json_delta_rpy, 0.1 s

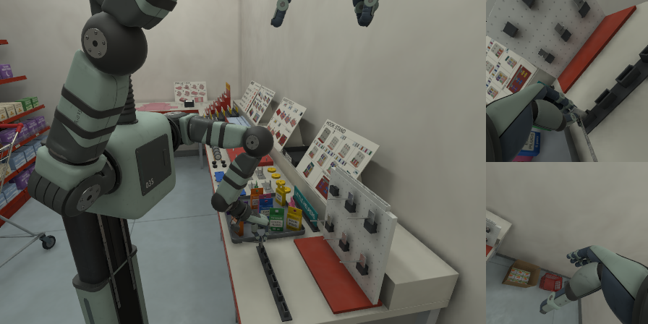R 526 -212 1554, 0 0 -100, 100 0 0, 81, tips 13 -10 103, 18 89 104, 3 89 105, -11 90 102. L 370 240 876, 11 6 -99, -88 -45 -13, 0, tips 13 -32 104, 20 -44 105, 4 -44 105, -9 -34 51. Base. Camera 545 -596 1523, -26 89 -38, 96 28 0

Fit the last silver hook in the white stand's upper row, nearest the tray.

{"left": {"position": {"x": 0.0, "y": -0.1, "z": 3.0}, "ring": {"ring_x": 0.0, "ring_y": -0.5, "ring_z": -0.9}}}
